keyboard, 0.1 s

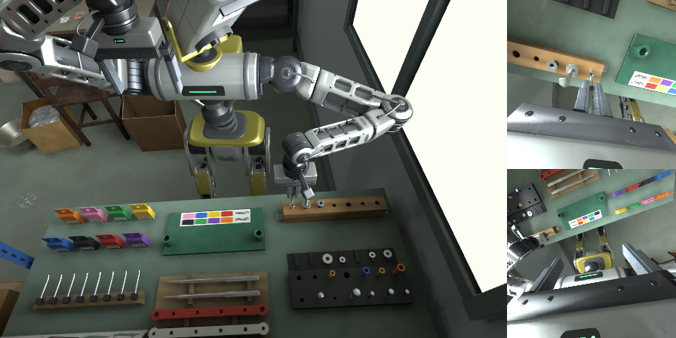R -228 337 456, 0 100 0, -100 0 7, 110. L 72 733 440, 0 100 0, -100 0 -4, 10. Base. Camera 881, -5 81 59, 100 6 0

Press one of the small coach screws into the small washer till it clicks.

L> f2 x10
